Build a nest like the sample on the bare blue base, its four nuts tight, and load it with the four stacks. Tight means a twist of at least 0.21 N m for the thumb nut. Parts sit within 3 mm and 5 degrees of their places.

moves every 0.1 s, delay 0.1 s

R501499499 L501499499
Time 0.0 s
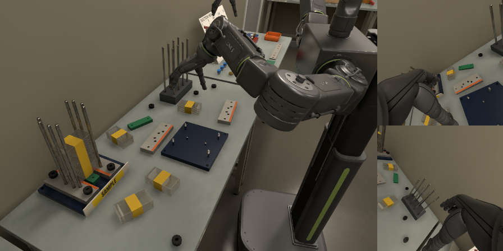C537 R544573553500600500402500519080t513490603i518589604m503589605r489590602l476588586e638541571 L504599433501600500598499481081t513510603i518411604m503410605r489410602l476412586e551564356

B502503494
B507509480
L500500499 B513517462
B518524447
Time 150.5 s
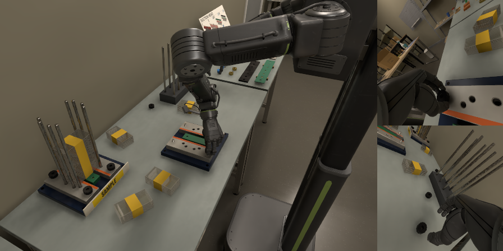C537 R539650564500600500403500475045t513511605i517569605m503569605r489569602l477571591e625568570 L522659423501600501475500597020t511477604i520445605m505445605r491464547l482465542e505559401

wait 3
L502498498
hold
Lt502482495
hold
hold
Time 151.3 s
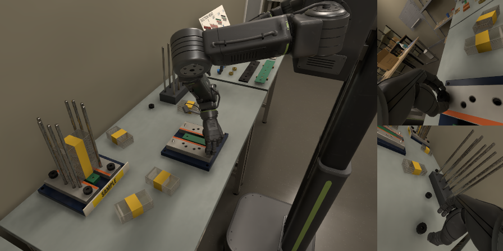C537 R539650564500600500403500475045t513511605i517569605m503569605r489569602l477571591e625568570 L522659423501600500475500597020t511478604i521446605m506445605r491464547l482465542e505559401

Lt501490498i499505499m500505499
L501498498t500499500i500501500m500501500
Lt500501500i500499500m500499500
Li500498500m500498500
Lt499501500i500497500m500497500
Lt499501500i500497500m500497500
Lt500507499i500492500m500492500r500501502l500500501
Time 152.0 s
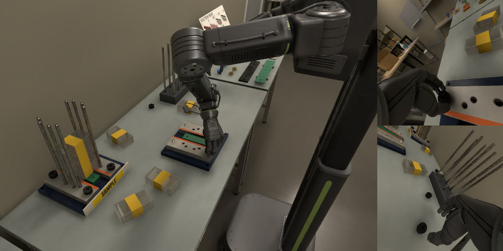C537 R539650564500600500403500475045t513511605i517569605m503569605r489569602l477571591e625568570 L523658423501600500475500597025t512481605i521443605m506443606r491464547l482465542e505559401

Lt501506499i499493500r500502505l500502504
Lt501504500r500500504l500501503
Lr500500502l501501505
Lr500500502
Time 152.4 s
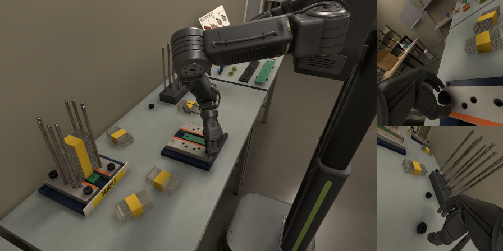C537 R539650564500600500403500475045t513511605i517569605m503569605r489569602l477571591e625568570 L523658423501600500475500597038t512487604i521436605m506436606r491466551l481467545e505559401

Lt501499500l501501503
L501499499500496500500
L501499499500486500500r500500502l500500501
L501500499500472500500l500500501
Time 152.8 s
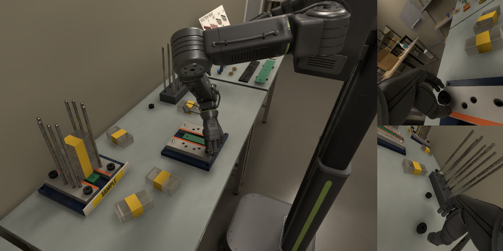C537 R539650564500600500403500475045t513511605i517569605m503569605r489569602l477571591e625569570 L523658423501600500474500597038t512486605i520435605m506435606r491466553l482467549e505559401

L500500499500457500500r500500502
L500500498500446500500
L500499498500440500500
L501500499501438500500
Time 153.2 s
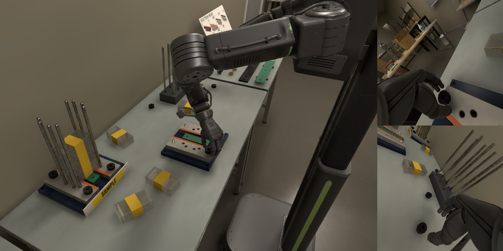C537 R539650564500600500403500475045t513511605i517569605m503569605r489569602l477571591e625568570 L523658423500600500436500577038t513486605i520435605m506435606r491466555l482467550e506561393

L500500499501438500500e512508451
L501500499501438500500e515507450
L500499499500438500500
L501499499500438500500
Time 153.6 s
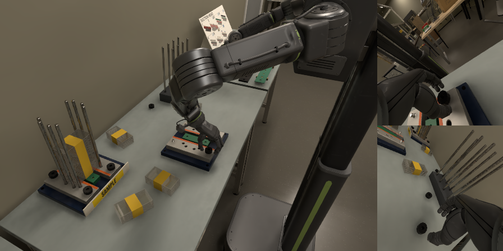C537 R539650564500600500403500475045t513511605i517569605m503569605r489569602l477571591e625569570 L522659423500600500401500514038t513486605i520435605m506435606r491466555l482467550e510563377

L500499499501437500500
L501499498501437500500
L500499498501437501500
L501499498501443500500
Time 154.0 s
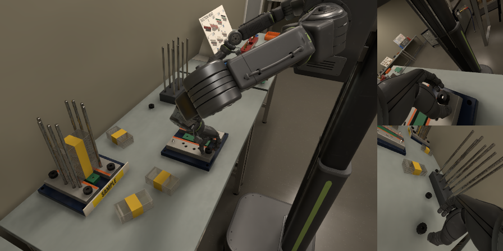C537 R539650564500600500403500475045t513511605i517569605m503569605r489569602l477571591e625569570 L522658422499600500418499443038t513486605i520435605m506435606r491466555l482467550e517563361

L501499499501453500500e518496475
L501499500501462500500e514498482
L501499500500467501500e509497489
L502499501501472501500e507497492
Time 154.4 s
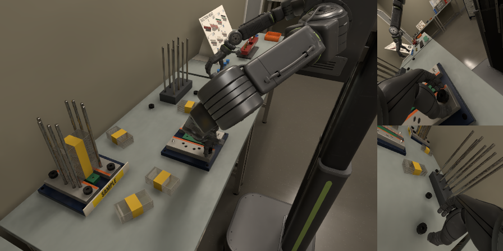C537 R539650564500600500403500475045t513511605i517569605m503569605r489569602l477571591e625569570 L522659422500600499470499405038t513486605i520435605m506435606r491466555l482467550e524561351

L502498501502478500500
L503499501502484499500
L503499500501487500500
L503500502500489500500e517515487
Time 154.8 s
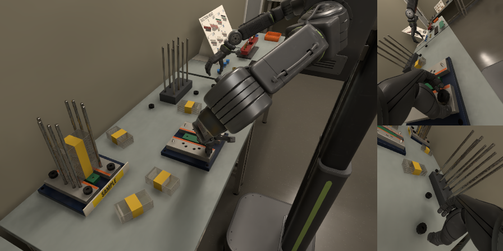C537 R539650564500600500403500475045t513511605i517569605m503569605r489569602l477571591e625569570 L522658422500600500493500400038t513486605i520435605m506435606r491466555l482467550e526561349

L501499501500489500500e522519485
L501499502501489500500e527524484
L500499499500489501500e533527483
L501499500500489501500e537530485
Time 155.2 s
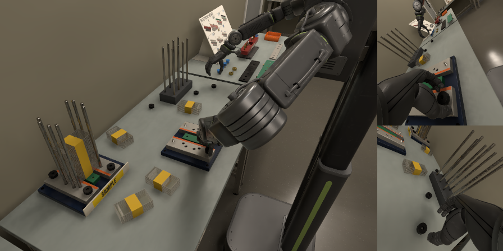C537 R539650564500600500403500475045t513511605i517569605m503569605r489569602l477571591e625569570 L523658423500600500507500400038t513486605i520435605m506435606r491466555l482467550e534567344

L500500498500488501500e541531487
L499500498500488501500e542532490
L499500498500485501500e551538494
L500499500500479501500e572553502
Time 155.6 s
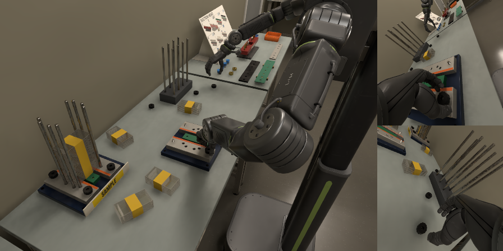C537 R539650564500600500403500475045t513511605i517569605m503569605r489569602l477571591e625569570 L523658423500600500520500402038t513486605i520435605m506435606r491466555l482467550e546577339

L500500498500472501500e593565515
L500501496499467500500e603568533
L500501495499466500500e600562550
L501500497499466500500e589552564
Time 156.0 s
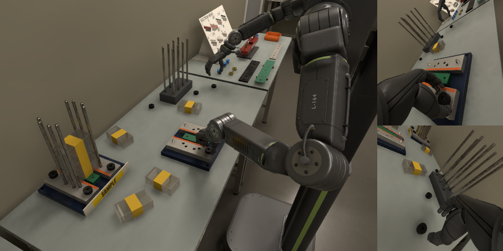C537 R539650563500600500403500475045t513511605i517569605m503569605r489569602l477571591e625569570 L522658423500600500546500411038t513486605i520435605m506435606r491466555l482467550e573596343

L501501498499474501500e566536557
L501500500499484501500
hold
hold
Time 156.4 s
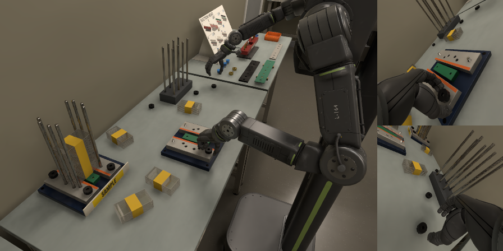C537 R539650564500600500403500475045t513511605i517569605m503569605r489569602l477571591e625569570 L523658422500600499572499431038t513486605i520435605m506435606r491466555l482467550e598610360

hold
hold
hold
hold
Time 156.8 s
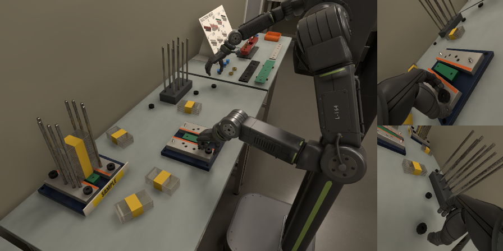C537 R539650564500600500403500475045t513511605i517569605m503569605r489569602l477571591e625569570 L523658422500600499574500432038t513486605i520435605m506435606r491466555l482467550e599610362

hold
hold
L500501500
hold
hold
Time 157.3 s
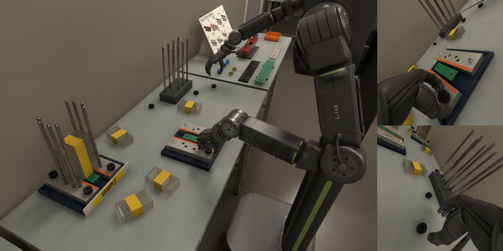C537 R539650564500600500403500475045t513511605i517569605m503569605r489569602l477571591e625569570 L523658422500600499573500432038t513486605i520435605m506435606r491466555l482467550e599610362

hold
Lt500497500i500504500m499504500
Lt500495500i500505500m499506500
Lt500495500i500505500m500506500
Lt500495500i500505500m500506500
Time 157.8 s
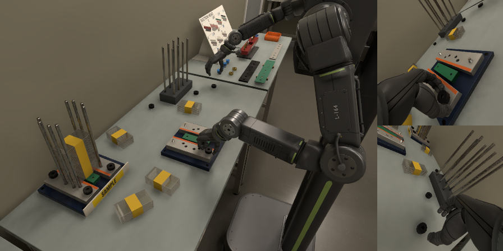C537 R539650564500600500403500475045t513511605i517569605m503569605r489569602l477571591e625569570 L523659423500600499573500432033t513484605i520438605m505438606r491466555l482467550e599611362

Lt500496500i500505500m500506500
Lt500496500i500505500m500506500
Lt499500500i500506500m500501499
Lt500491498i499504499m500505498
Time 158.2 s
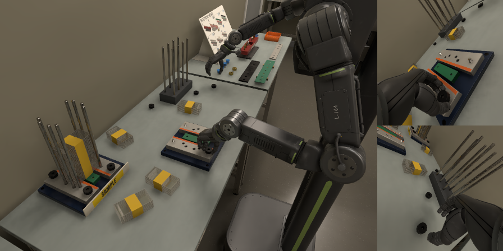C537 R539650564500600500403500475045t513511605i517569605m503569605r489569602l477571591e625569570 L523659423500600499573500432023t513480605i521444606m505444606r491466555l482467550e599611362

Lt502478493i498510497m499511495r500500498l500500498
Lt504469488i497514495m499516493
Lt503476491i498511496m500513494r500500498l501500498
Lt503476491i498513495m500514494r500500498l501499498
Lr500500498
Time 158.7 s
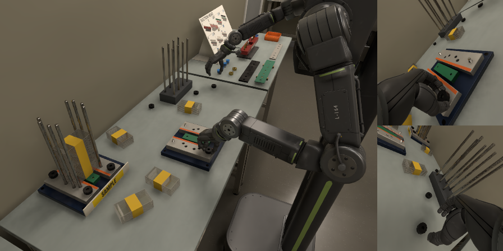C537 R539650564500600500403500475045t513511605i517569605m503569605r489569602l477571591e625569570 L523659423500600499573500432020t513478604i520445605m505445605r491466552l483467547e599611362

Li498513496r500500498l500500498
hold
Lr500500498l500500498
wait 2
L500499499500506500500r500499498l500499498e495499497
L501500499500515500500e490499495
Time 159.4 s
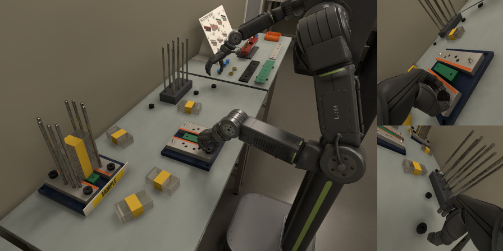C537 R539650564500600500403500475045t513511605i517569605m503569605r489569602l477571591e625569570 L523659423500600499573500432020t513478604i520445605m505445605r492466549l482467545e599611362

L501500499500528500500e478496487
L501500499500540500500e459489474
L501499499500549500500t501476491m500513495r500499499l500499500e442482466
L501499499501553500500t501474490m500514494e430476466
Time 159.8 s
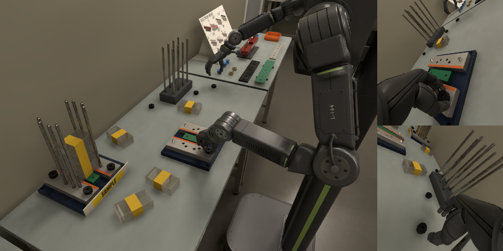C537 R539650564500600500403500475045t513511605i517569605m503569605r489569602l477571591e625569570 L523659423499600499545499411020t513478604i520445605m505446605r492465548l482466543e592609358

L500500499501554499500t502472489i498514495e430476477
L500500498500555499500t503469487i498515495m499516493e436482491
L500499499500549499500t503466485i497517494m499517492e448489502
L501499499500540500500e456490505
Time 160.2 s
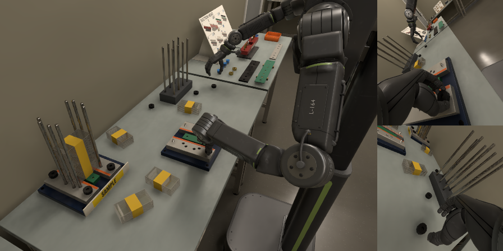C537 R539650563500600500403500475045t513511605i517569605m503569605r489569602l477571591e625569570 L522659423499600499482499402019t513477604i521446605m504446605r492464547l482465543e569602349

L501499499500527500500i497517493e468491503
Le481493502
hold
hold
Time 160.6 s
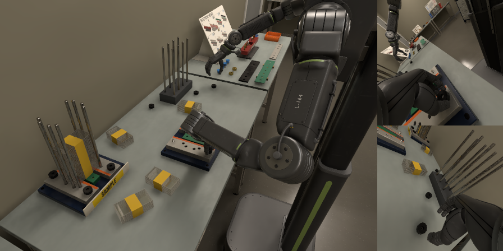C537 R539650564500600500403500475045t513511605i517569605m503569605r489569602l477571591e625569570 L522659423499600500453499411018t514477604i521446605m503446605r492464547l482465543e557599350

Lt501471487i497515494m502515493
Lt499476491i497512496m502512495l500500499
Lt500474490i497513496
Lt501471488i497515495m499515493
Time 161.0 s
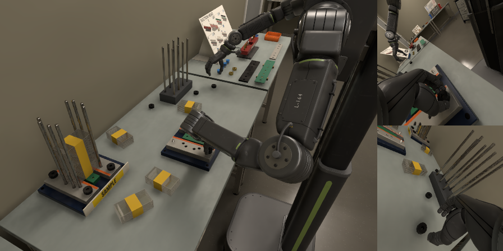C537 R539650564500600500403500475045t513511605i517569605m503569605r489569602l477571591e625569570 L522659423499600500453499412019t513477604i521446605m506445606r492464547l482465543e557598350

L501500499500506500500e491497501
L501500499500515500500m499516493e479492503
L501500500500528500500e464487507
L500500500500541500500e454485515
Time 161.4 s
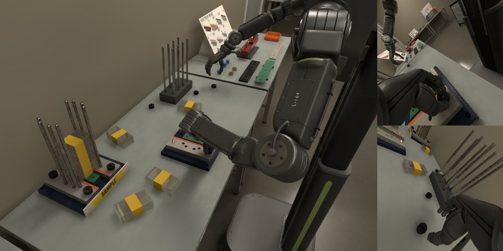C537 R539650564500600500403500475045t513511605i517569605m503569605r489569602l477571591e625569570 L522659423499600500445499417019t512477604i521446605m505445606r492464547l482465542e554597350

L500499500500549499500e450484522
L500499500500553499500t504468486i496516494m500516493e447480528
L501499501500554500500t504466484i496517493m500517492e443471532
L501499500500555500500t504466484e441463536
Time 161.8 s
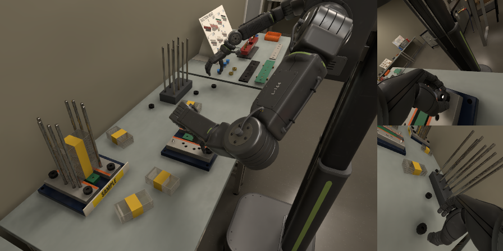C537 R539650563500600500403500475045t513511605i517569605m503569605r489569602l477571591e625569570 L522659423499600501408500460019t512478604i521446605m506446606r492464547l482465542e538592356

L501499499500549500500e449463537
L500499499500540500500e461470534
L500499499499527500500e475480525
L500499499e487490515
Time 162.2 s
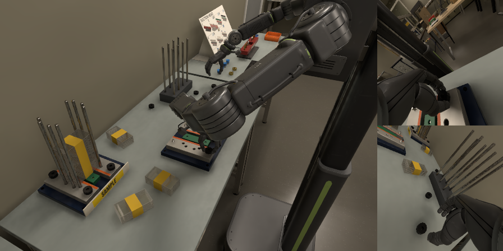C537 R539650564500600500403500475045t513511605i517569605m503569605r489569602l477571591e625569570 L522659423500600501401499514019t513478604i521446605m507446606r492464547l482465542e521580367

hold
hold
hold
hold
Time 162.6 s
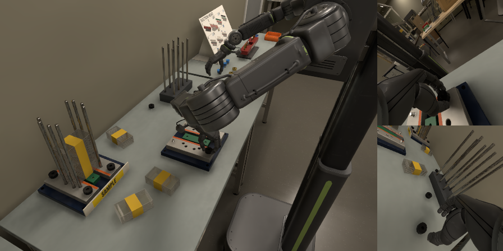C537 R539650564500600500403500475045t513511605i517569605m503569605r489569602l477571591e625569570 L522659423500600500402500522019t512477604i521446605m507446606r492464547l482465542e518577371

L501499499500508500500e495496508
L501499500501516500500e489491515
L501499500501528500500e483484526
L501499499500536500500t505466484e480481533
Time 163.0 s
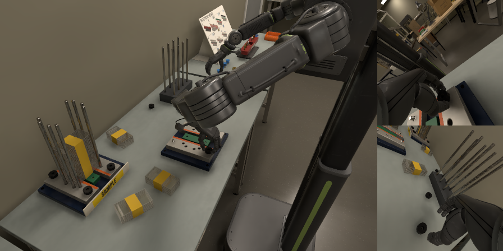C537 R539650564500600500403500475045t513511605i517569605m503569605r489569602l477571591e625569570 L522659423500600501406500533019t512477604i521446605m507446606r492464547l482465542e516576372

L500499499500541500500e480479538
L500499500499542500500e483479539
L500499500500537500500e486481536
L501499499500529500500e490483530
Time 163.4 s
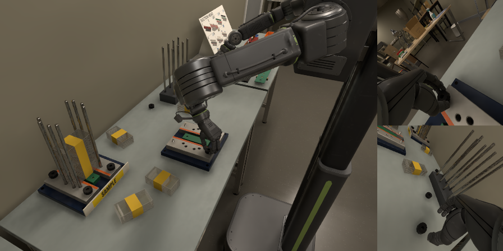C537 R539650564500600500403500475045t513511605i517569605m503569605r489569602l477571591e625569570 L522659423500600501431500572019t513477604i521446605m507446606r492464547l482465542e510569384

L500499499500517500500
hold
hold
hold
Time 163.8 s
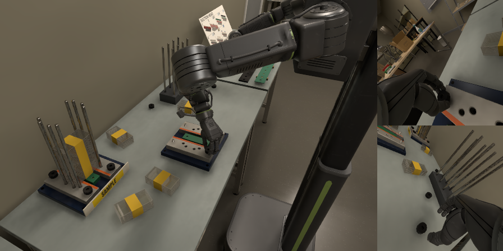C537 R539650564500600500403500475045t513511605i517569605m503569605r489569602l477571591e625569570 L522659423501600501447500585019t513477604i521446605m507446606r492464547l482465542e507565391

L501499499500508500500e498495509
L501499499500515500500e496490517
L501499499500520500500e495486524
L500499499500520500500e495485525
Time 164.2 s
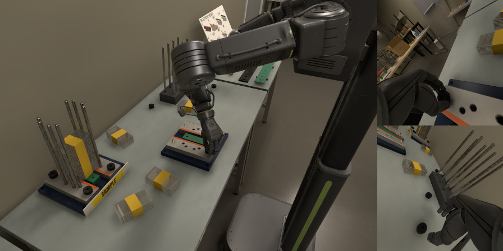C537 R539650564500600500403500475045t513511605i517569605m503569605r489569602l477571591e625569570 L523659423501600501456500590019t513477604i521446605m507446606r492464547l482465542e507564393

L500499499500514500500
L500499499500508500500
hold
hold
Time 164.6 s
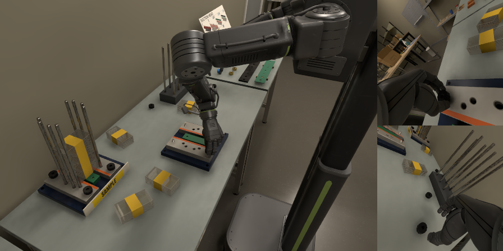C537 R539650564500600500403500475045t513511605i517569605m503569605r489569602l477571591e625569570 L523659423501600501470500596019t513477604i521446605m507446606r492464547l482465542e505560400

hold
Lt502482494i498509497m498509496
Lt501500500i500501500m500501500
Lt500501500i500499500m500499500
Lt500501500i500498500m501498500
Lt500501500i500498500m501498500
Lt500502500i500498500m501498500
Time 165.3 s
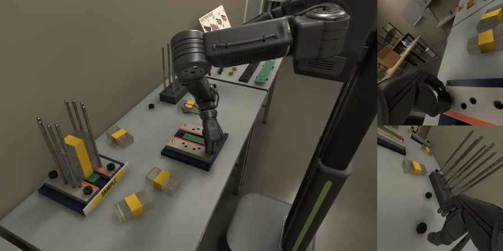C537 R539650564500600500403500475045t513511605i517569605m503569605r489569602l477571591e625569570 L522659423501600501471500596024t513480605i521443606m507443606r492464547l482465542e505560400

Lt500507500i500492500m500492499r500500502l501502502
Li499493500m499490499r500501503l500502504
Lm498493499r500502506
Lt500501500m499498500l500501505
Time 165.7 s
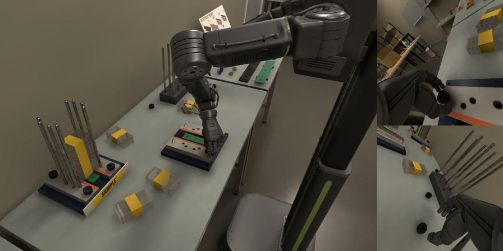C537 R539650564500600500403500475045t513511605i517569605m503569605r489569602l477571591e625569570 L522659423501600500471500596038t513486605i521436606m507435605r492465549l482467545e505560400

Lm499501500r500500503
Lm500502500r500500502l501500503
Lr500500502
hold
L501499499500494500500l500500501
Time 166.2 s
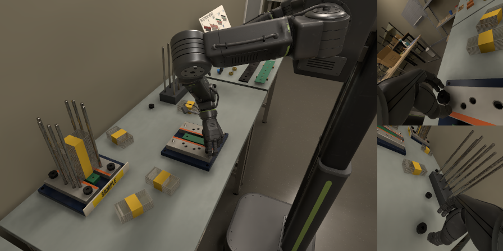C537 R539650564500600500403500475045t513511605i517569605m503569605r489569602l477571591e625569570 L522659423501600500471500596038t513486605i520436606m506435605r492466555l482467549e505560400

L501499499500483500500
L501500499500467500500
L500500498500451500500
L500500498500439500500
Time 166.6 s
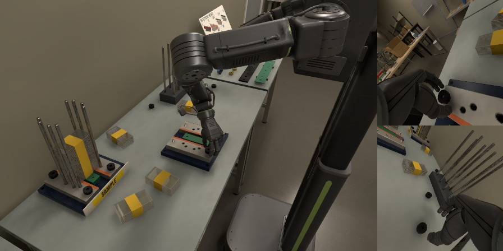C537 R539650564500600500403500475045t513511605i517569605m503569605r489569602l477571591e625569570 L523659424501600500449500586038t513486605i520436606m506435605r492466555l482467550e506560397

L500499498500434500500e508504457
L500500498500432500500e512505452
L500500499501432500500e517507446
L500500498501431500500
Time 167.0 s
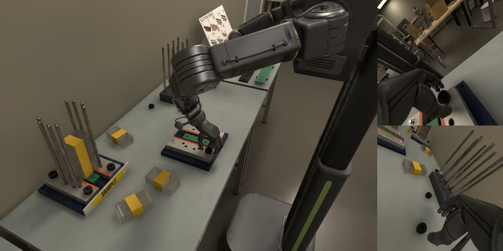C537 R539650564500600500403500475045t513511605i517569605m503569605r489569602l477571591e625569570 L522659423500600500403500525038t513486605i520436606m506435605r492466555l482467550e508562383

L500499498501431500500
L500499498500432500500
L500500499500432500500
L501500499501434500500
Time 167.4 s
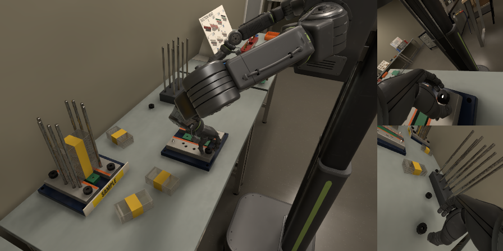C537 R539650564500600500403500475045t513511605i517569605m503569605r489569602l477571591e625569570 L522659423499600499415499447038t513486605i520436606m506435605r492466555l482467550e515563365

L501499499501437501500
L501499498501444501500e515489477
L501498500501459501500e507490488
L502498501502473500500e503494495
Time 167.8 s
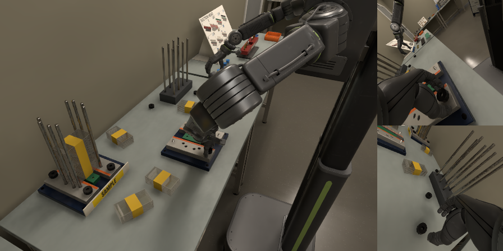C537 R539650564500600500403500475045t513511605i517569605m503569605r489569602l477571591e625569570 L522659422499600498472498404038t513486605i520436606m506435605r492466555l482467550e523561353

L503498501502484500500e503499496
L503499501501488500500e507504493
L503499501501489500500
L502499501501489500500
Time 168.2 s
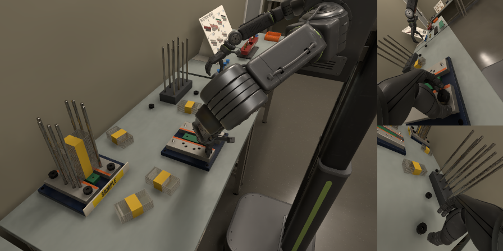C537 R539650564500600500403500475045t513511605i517569605m503569605r489569602l477571591e625569570 L522659422499600499492499400038t513486605i520436606m506435605r492466555l482467550e524559351

L502500501501488500500e522519484
L501500501500488500500e527523482
L501500500500488500500e533527481
L500499499500489501500e536528482
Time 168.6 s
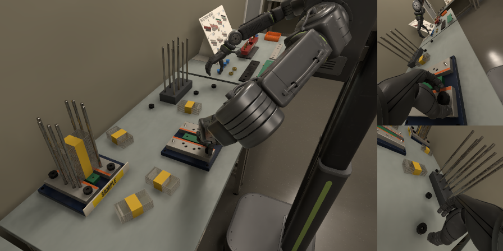C537 R539650564500600500403500475045t513511605i517569605m503569605r489569602l477571591e625569570 L523659423500600500506500400038t513486605i520436606m506435605r492466555l482467550e531565345

L500499499500489501500e539531485
L500499500501487501500e546536487
L500499498500483500500e559544491
L499500497500480501500e570550497
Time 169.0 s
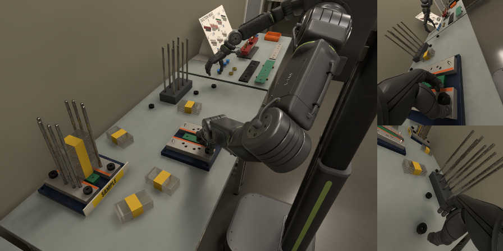C537 R539650564500600500403500475045t513511605i517569605m503569605r489569602l477571591e625569570 L523659424500600500520500402038t513486605i520436606m506435605r492466555l482467550e544576340

L499500495499478501500e575552505
L500500495499477501500e575550515
L501500496499476501500e573547525
L501500498499475501500e572546536
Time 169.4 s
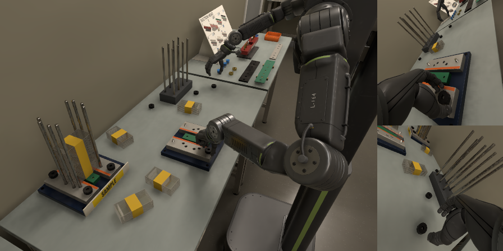C537 R539650563500600500403500475045t513511605i517569605m503569605r489569602l477571591e625569570 L522658423500600500544500410038t513486605i520436606m506435605r492466555l482467550e567592341

L500500500500472501500e576546552
L501500500500472500500e570541560
L502500501500480500500e548526547
L502500501e523513527
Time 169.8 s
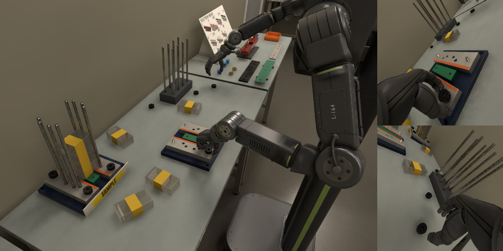C537 R539650564500600500403500475045t513511605i517569605m503569605r489569602l477571591e625569570 L523659422500600500570500428038t513486605i520436606m506435605r492466555l482467550e592607355

hold
hold
hold
hold
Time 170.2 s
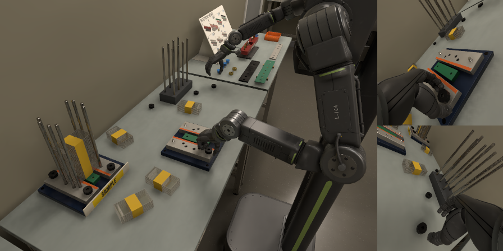C537 R539650564500600500403500475045t513511605i517569605m503569605r489569602l477571591e625569570 L523659422500600499573499432038t513486605i520436606m506435605r492466555l482467550e598610362

hold
hold
Lt500499500i500502500m500501500
Lt500495500i500506500m500505500
hold
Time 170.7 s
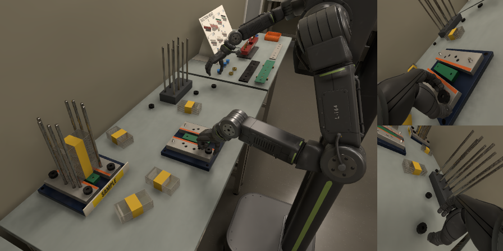C537 R539650564500600500403500475045t513511605i517569605m503569605r489569602l477571591e625569570 L523659422500600499573499432038t513486605i520436606m506436605r492466555l482467550e598610362

Lt499495500i500506500m500505500
Lt499496500i500506500m500505500
Lt500496500i500506500m500505500
Lt500495500i500501500m500505500
